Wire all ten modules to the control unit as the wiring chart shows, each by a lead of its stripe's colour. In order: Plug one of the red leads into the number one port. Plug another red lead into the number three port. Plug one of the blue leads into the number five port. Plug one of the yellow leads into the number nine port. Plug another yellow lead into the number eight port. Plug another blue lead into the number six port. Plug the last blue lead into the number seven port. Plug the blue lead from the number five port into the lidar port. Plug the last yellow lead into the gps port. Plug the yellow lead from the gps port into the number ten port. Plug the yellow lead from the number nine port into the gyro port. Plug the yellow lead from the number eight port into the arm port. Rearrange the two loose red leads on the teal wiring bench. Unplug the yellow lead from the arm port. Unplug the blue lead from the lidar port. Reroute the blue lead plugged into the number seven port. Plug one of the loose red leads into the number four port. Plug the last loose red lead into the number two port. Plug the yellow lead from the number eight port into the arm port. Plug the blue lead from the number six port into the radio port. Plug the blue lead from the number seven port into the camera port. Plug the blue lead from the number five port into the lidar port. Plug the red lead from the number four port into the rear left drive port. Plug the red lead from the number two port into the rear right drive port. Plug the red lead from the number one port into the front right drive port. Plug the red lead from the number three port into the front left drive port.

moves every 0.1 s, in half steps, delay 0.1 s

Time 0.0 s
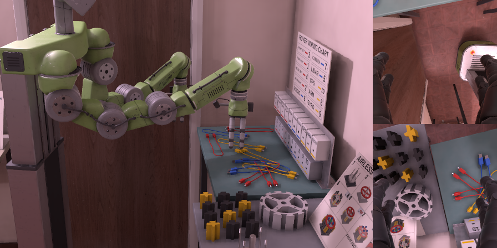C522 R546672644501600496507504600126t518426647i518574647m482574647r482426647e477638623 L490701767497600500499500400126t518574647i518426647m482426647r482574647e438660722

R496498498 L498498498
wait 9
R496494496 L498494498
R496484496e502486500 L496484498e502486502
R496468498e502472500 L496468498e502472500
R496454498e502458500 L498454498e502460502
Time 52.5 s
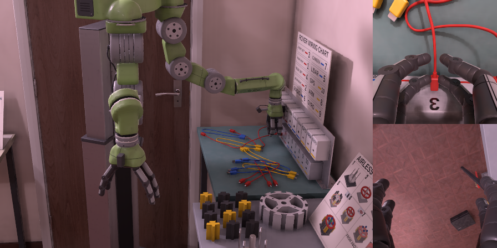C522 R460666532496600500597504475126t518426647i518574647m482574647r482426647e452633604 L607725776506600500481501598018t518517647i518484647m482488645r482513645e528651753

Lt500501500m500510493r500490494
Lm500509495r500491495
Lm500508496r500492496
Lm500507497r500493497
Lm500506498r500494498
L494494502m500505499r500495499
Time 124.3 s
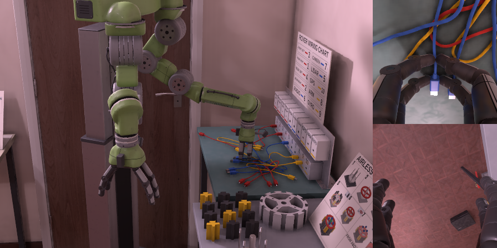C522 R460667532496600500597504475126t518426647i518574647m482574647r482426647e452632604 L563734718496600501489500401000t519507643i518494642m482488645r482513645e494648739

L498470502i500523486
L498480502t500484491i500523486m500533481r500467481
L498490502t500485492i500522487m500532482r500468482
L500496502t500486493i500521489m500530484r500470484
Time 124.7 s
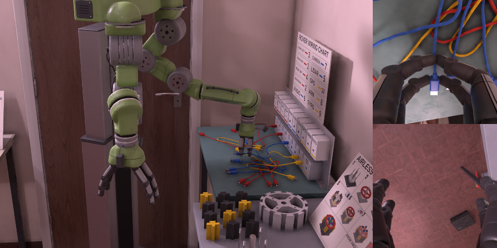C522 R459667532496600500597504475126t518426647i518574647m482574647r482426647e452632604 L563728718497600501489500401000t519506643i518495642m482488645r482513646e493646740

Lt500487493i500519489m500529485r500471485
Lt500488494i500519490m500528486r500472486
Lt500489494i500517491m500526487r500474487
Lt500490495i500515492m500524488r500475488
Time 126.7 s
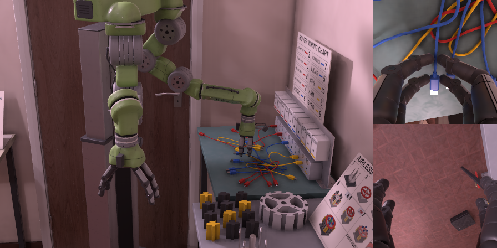C522 R459667532496600500597504475126t518426647i518574647m482574647r482426647e452632604 L563728718497600501489500401003t518510646i518491646m482486647r482514648e493646739

hold
L500500502500502500500r500496498
Lm500505498r500495498
L500498504500504500500
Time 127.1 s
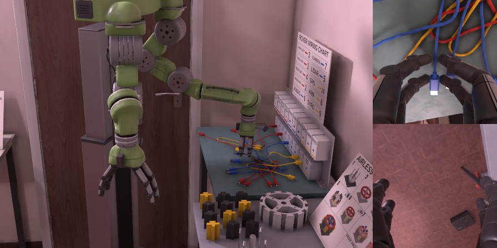C522 R459667532496600500597504475126t518426647i518574647m482574647r482426647e452632604 L563728718497600501488500401007t518512646i518488647m482485647r482514647e493646739

L498496504500508500500
L500494506500512500500m500506498r500494498
L500494506500514500500
L502494506500516500500m500507498
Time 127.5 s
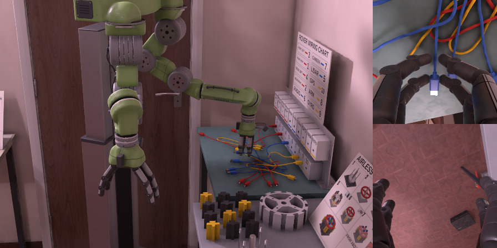C522 R459667532496600500597504475126t518426647i518574647m482574647r482426647e452632604 L563727719497600501480501402007t518512646i518488647m482486647r482514647e493646740

L502494508500520500500r500493498
L504492508500522500500m500507497
L504490508500526500500m500508497r500492498
L504490510500530500500
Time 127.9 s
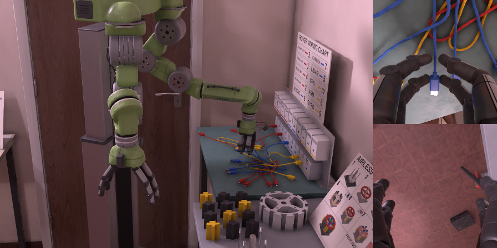C522 R459667532496600500597504475126t518426647i518574647m482574647r482426647e452632604 L563726720497600502464501407007t518512646i518488647m482486647r482514647e494646740

L504488512500532500500r500491497
L504488512500534500500m500508497
L504486510498536500500m500509497
L504488510498538500500r500490496
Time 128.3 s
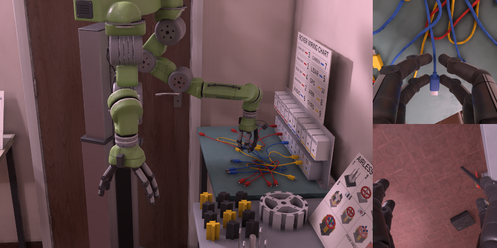C522 R459667532496600500597504475126t518426647i518574647m482574647r482426647e452632604 L564723723497600502442500419007t518512646i518488647m482486647r482514647e494646740

L504488512500538500500
L504488512500536500500
L506486510500536500500m500510496r500490496
L504486510500536500500r500489496
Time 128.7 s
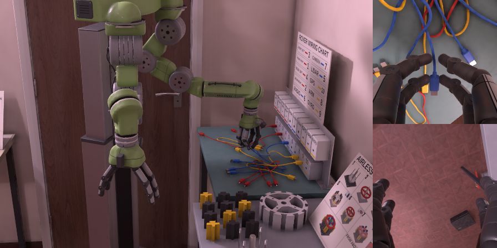C522 R459667532496600500597504475126t518426647i518574647m482574647r482426647e452632604 L565721726498600503422500437007t518512646i518488647m482486647r482514647e494646740

L504488510500536500500m500511496
L504490512500536500500
L506490510500538500500
L506492510500538500500m500512495r500488495
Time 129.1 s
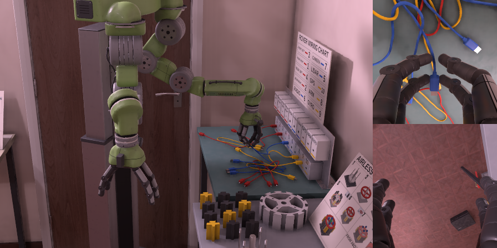C522 R459667532496600500597504475126t518426647i518574647m482574647r482426647e452632604 L566718729499600503408500461007t518512646i518488647m482486647r482514647e495646740

L506494508500536500500
L508494506502536500500
L510496506502536500500m500513495
L510498504500536500500r500487495
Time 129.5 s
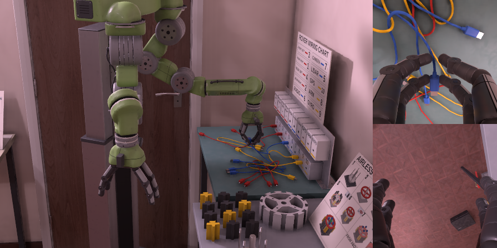C522 R459667532496600500597504475126t518426647i518574647m482574647r482426647e452632604 L568717731500600504401501484007t518512646i518488647m482486647r482514647e496647740

L510500504500536500500
L510500504502538500500
L510502504502538500500m500514495
L512502502502536498500
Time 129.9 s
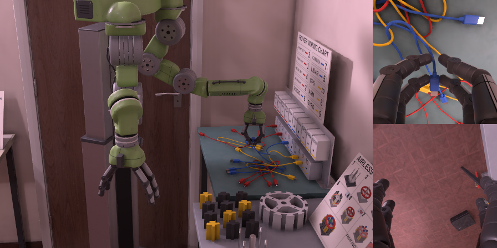C522 R459667532496600500597504475126t518426647i518574647m482574647r482426647e452632604 L571718733501600505401500515007t518512646i518488647m482486647r482513647e499648740

L512500502500536498500r500486494
L510500504500536498500
L510500504502538500500m500515494
L510502504502538500500r500485494
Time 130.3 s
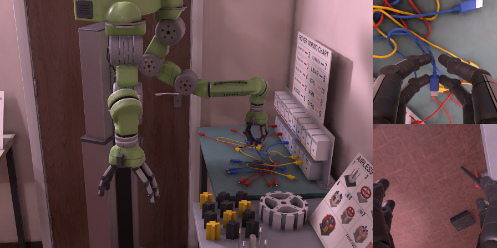C522 R459667532496600500597504475126t518426647i518574647m482574647r482426647e452632604 L575718734503600505407501537007t518512646i518488647m482486647r482513647e500649740

L512502502502536498500
L512502502500536498500
L512500502500536498500m500516494
L512500504500536498500m500516493
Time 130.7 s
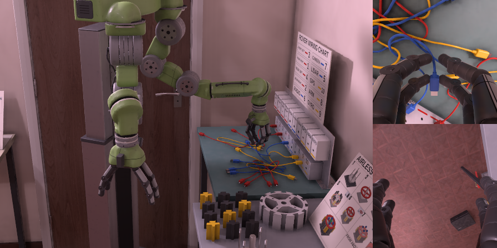C522 R459667532496600500597504475126t518426647i518574647m482574647r482426647e452632604 L579718734505600505421501561007t518512646i518488647m482486647r482513647e501650739

L510502504500536498500
L512500504500538498500r500484493
L510502504502538498500m500517493
L510502504502536498500
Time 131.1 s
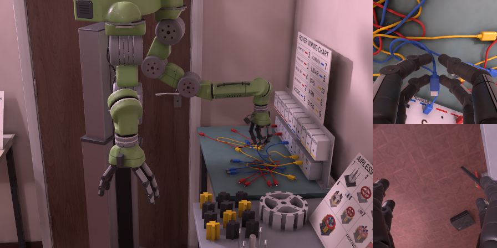C522 R459667532496600500597504475126t518426647i518574647m482574647r482426647e452632604 L583719735507600504441501581007t518512646i518488647m482487647r482513647e503651739

L512502502500536498500r500483493
L516502504500536498500
L520504504500536498500
L528508503500532498500m500518492
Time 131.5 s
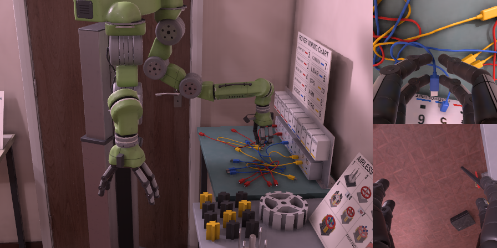C522 R459667532496600500597504475126t518426647i518574647m482574647r482426647e452632604 L588720735510600502468501595007t518512646i518488647m482487647r482513647e506653739

L538514505500526498500
L540516507500516500500r500482492
L532514505
L524510504500502498500
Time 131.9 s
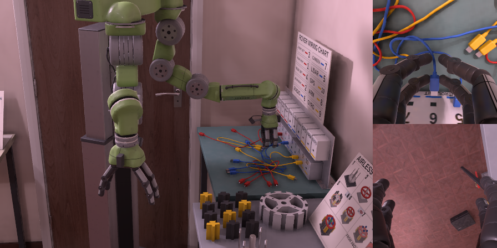C522 R460667532496600500597504475126t518426647i518574647m482574647r482426647e452632604 L596723736509600501480501598007t518512646i518488647m482487647r482513647e513653739

L518508504
L512506504m500519492
L510506504r500481492
L510504504m500519491
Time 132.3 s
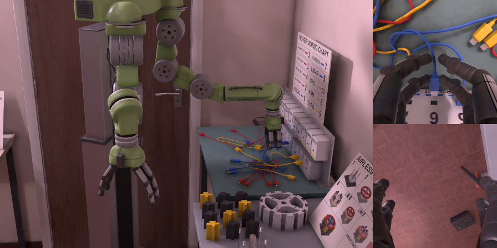C522 R459666532496600500597504475126t518426647i518574647m482574647r482426647e452632604 L600725736510599501481501598007t518512646i518488647m482487647r482513647e516653739

L508502504
L504502502
L502502502m500519491
Lm500520491r500480491
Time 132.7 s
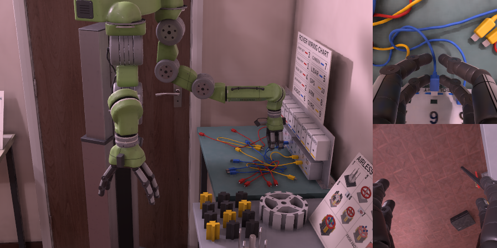C522 R459667532496600500597504475126t518426647i518574647m482574647r482426647e452632604 L601725736510599501481501598007t518512646i518488647m482487647r482513647e518653739

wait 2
L500498502
L502498504r500479491
L506498504500500502500
L510500502
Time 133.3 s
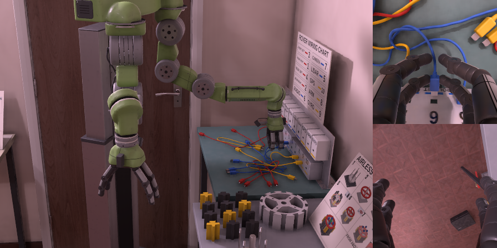C522 R459667532496600500597504475126t518426647i518574647m482574647r482426647e452632604 L602725736511599501481501598007t518512646i518488647m482487647r482513647e518653739

L514498502500500502500
L514500504500500504500m500521490
L512498504r500478490
L510500504
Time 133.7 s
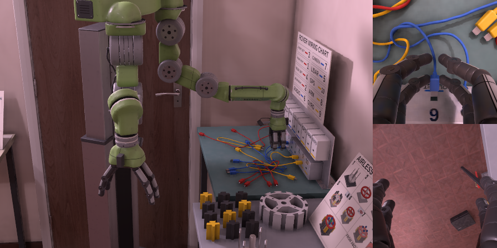C522 R459667532496600500597504475126t518426647i518574647m482574647r482426647e452632604 L605725736508600501480501598007t518512646i518488647m482487647r482513647e523651739

L506498504
L504498502
L504498502m500522490
L506498502r500477490
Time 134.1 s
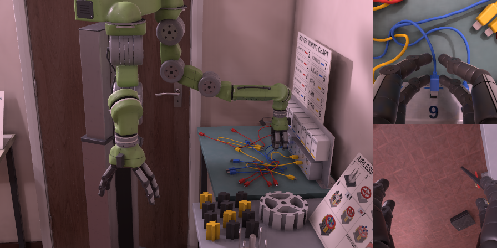C522 R459666532496600500597504475126t518426647i518574647m482574647r482426647e452632604 L606725737508600501480501598007t518512646i518488647m482487647r482513647e525650739

L506498502
L506500502
L506500502r500477489
L506498504
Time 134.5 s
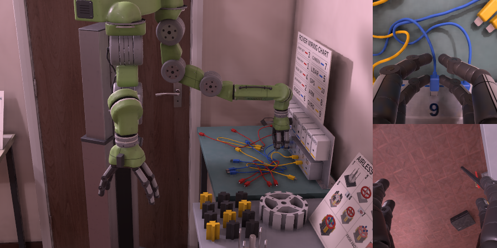C522 R459667532496600500597504475126t518426647i518574647m482574647r482426647e452632604 L608725737508600501480501598007t518512646i518488647m482487647r482513647e526650738

L506498504
L508498502500502498500
L508498502m500523489
L508500502r500476488
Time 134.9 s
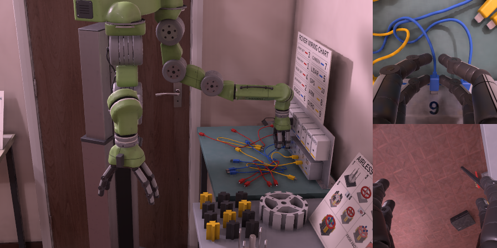C522 R459667532496600500597504475126t518426647i518574647m482574647r482426647e452632604 L609725737508600501481500598007t518512646i518488647m482487647r482513647e528650738

L510498504
L510496504
L512496502
L514498502m500524489
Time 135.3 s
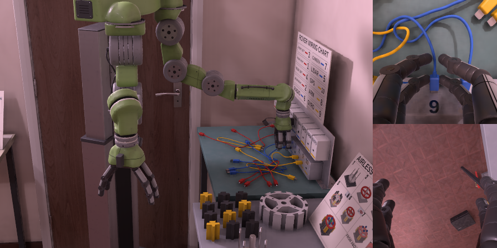C522 R459667532496600500597504475126t518426647i518574647m482574647r482426647e452632604 L610725737508600501481500598007t518512646i518488647m482487647r482513647e529649738

L516498504r500476488
L514498504
hold
hold
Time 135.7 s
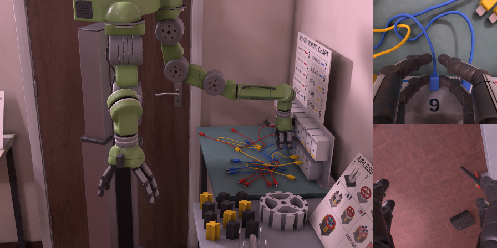C522 R459667532496600500597504475126t518426647i518574647m482574647r482426647e452632604 L611726737508600501482500598007t518512646i518488647m482487647r482513647e530649738

Lr500475488
Lm500525488
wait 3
L506496502
L504496502
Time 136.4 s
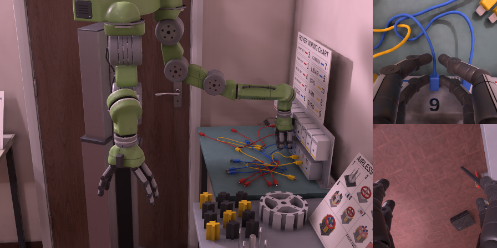C522 R459667532496600500597504475126t518426647i518574647m482574647r482426647e452632604 L611726737508600501482500598007t518512646i518488647m482487647r482513647e530649738

L502498502r500475487
L498498502m500526487
L498498502500498500500
L496498502
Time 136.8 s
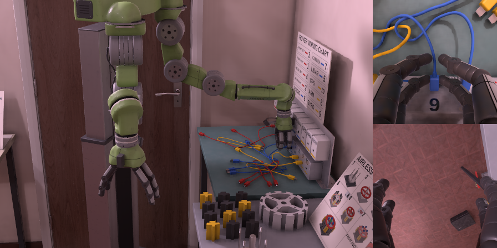C522 R460667532496600500597504475126t518426647i518574647m482574647r482426647e452632604 L611725737508600501481500598007t518512646i518488647m482487647r482513647e529649738

L496498502500500500500r500474487
L496498502
hold
Lm500527487
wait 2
Lt500506500i500494500m500521488r500480488
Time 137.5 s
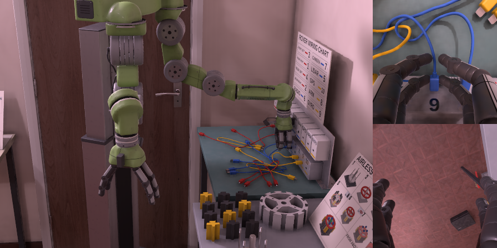C522 R460666532496600500597504475126t518426647i518574647m482574647r482426647e452632604 L610725737508600501481500598007t518512646i518488647m482487647r482513647e529649738

Lt500507500i500492500m500519489r500482489
Lm500518489r500484489
Lm500516490r500485490
Li500499500m500515491r500485491
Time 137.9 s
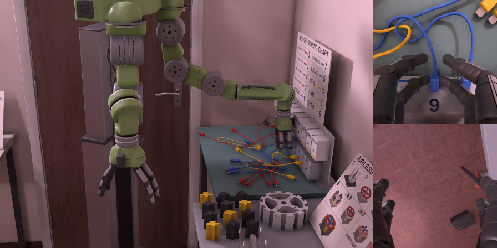C522 R460666532496600500597504475126t518426647i518574647m482574647r482426647e452632604 L610726737508600501481500598022t518519646i518481647m482487645r482513644e529649738

Lm500514492r500486493
Lm500513493r500487494
Lm500513494r500488495
Lm500512495r500490495
L494494500m500511496r500491496
Lm500510496r500492497
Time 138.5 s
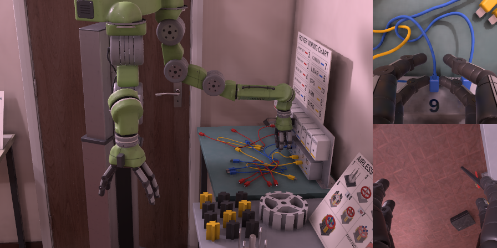C522 R460666532496600500597504475126t518426647i518574647m482574647r482426647e452632604 L610725737508600501481500598022t518519646i518481647m482486644r482514644e528649738

L494492502m500509497r500492498
L492490502m500508497r500493498
L492486502m500507498r500494498
L490484500m500507498r500495498
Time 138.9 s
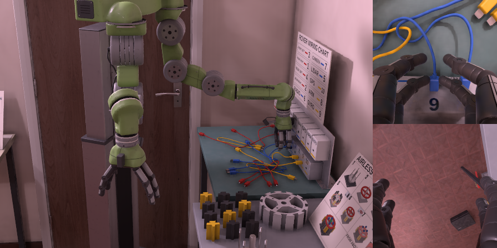C522 R460666532496600500597504475126t518426647i518574647m482574647r482426647e452632604 L610725737508600501481500598022t518519646i518481647m482486645r482514645e528649738

L486480500m500506498r500496499
L478472500m500504498r500497499
L470462501m500495502r500505502
L460454497500496500500m500491503r500508503
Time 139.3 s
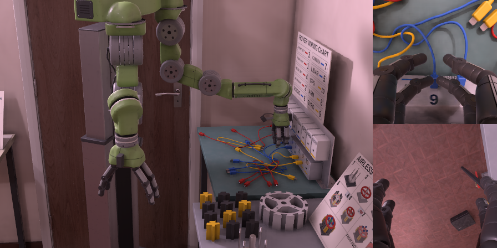C522 R459666532496600500597504475126t518426647i518574647m482574647r482426647e452632604 L605718737509600501481500598022t518519646i518481647m482490643r482511644e523649739

L452452495500490502500m500491503r500508503
L452460491500482502500
L462474489500472502500
L472490489498466502500r500501500
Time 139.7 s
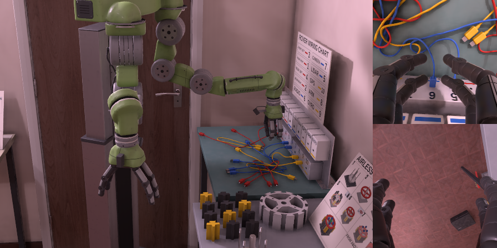C522 R459667532496600500597504475126t518426647i518574647m482574647r482426647e452632604 L596710735509600503468500595022t518519646i518481647m482481646r482519647e514647738

L480498488498464502500
L484502488500464502500
L484502490500462502500
L484502488498462502500
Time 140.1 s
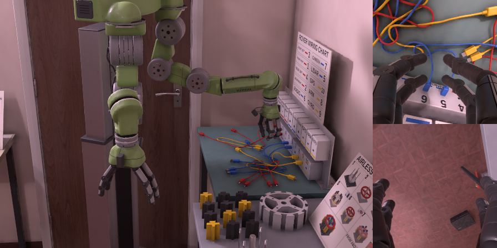C522 R459667532496600500597504475126t518426647i518574647m482574647r482426647e452632604 L591710732507600504447500585022t518519646i518481647m482481646r482519647e512646738

L482502488498462500500
L482502488500464500500
L482500488500464500500
L482502488498464502500
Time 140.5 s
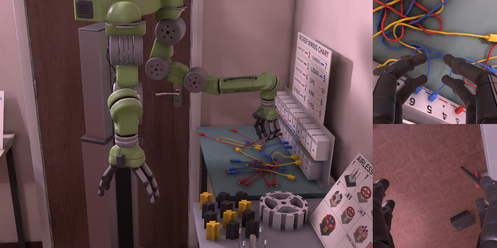C522 R459667532496600500597504475126t518426647i518574647m482574647r482426647e452632604 L586710729505600506424500565022t518519646i518481647m482481646r482519647e509645737

L484502488498462500500
L484502488500462500500
L484502488500464500500
L482502488498464502500
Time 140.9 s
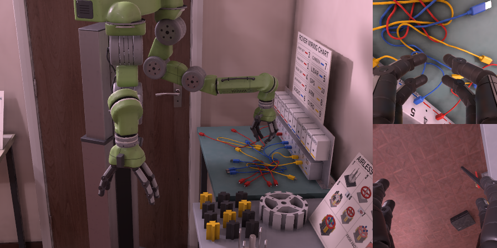C522 R459667532496600500597504475126t518426647i518574647m482574647r482426647e452632604 L582711725504600506410501544022t518519646i518481647m482481646r482519647e508644736

L484500488498462500500
L484502490500462500500
L482502490500464500500
L482502488498464500500
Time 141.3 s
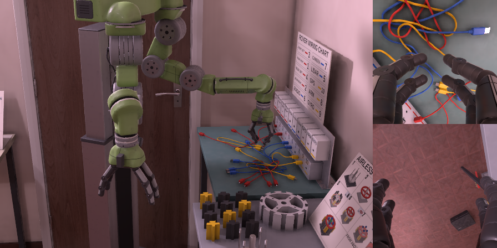C522 R459667532496600500597504475126t518426647i518574647m482574647r482426647e452632604 L577712722502600507402500518022t518519646i518481647m482481646r482519647e506643736

L484500488498464500500
L484502488498462500500
L484502488498462500500
L482502488500464500500
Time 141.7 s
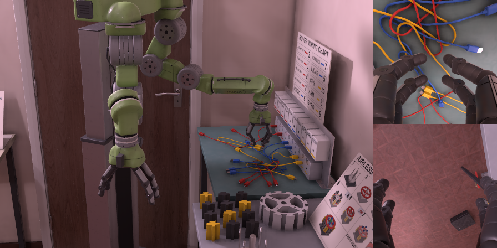C522 R459667532496600500597504475126t518426647i518574647m482574647r482426647e452632604 L573712717500600506401501487022t518519646i518481647m482481646r482519647e503641736

L484500488500464500500
L482502488498462500500
L484502490498462500500
L484502490498464500500
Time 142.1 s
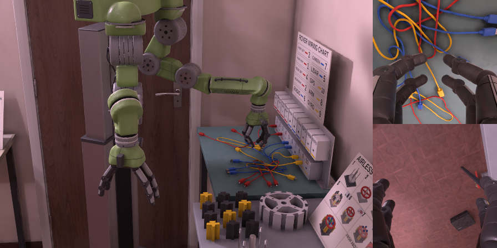C522 R459667532496600500597504475126t518426647i518574647m482574647r482426647e452632604 L569712713498600505408501460022t518519646i518481647m482481646r482519647e501640736

L482502488500464500500
L482502488500464500500
L482502488498464500500
L484500488498462500500
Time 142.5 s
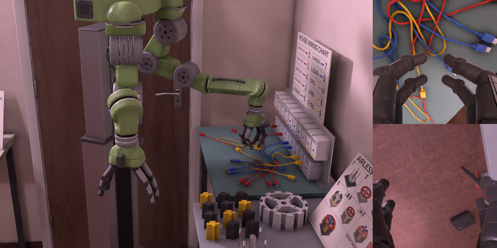C522 R459667532496600500597504475126t518426647i518574647m482574647r482426647e452632604 L566713709497600505422501437022t518519646i518481647m482481646r482519647e499639736

L484502490500462500500
L484502490500464500500
L482502488498464500500
L482502488498462500500
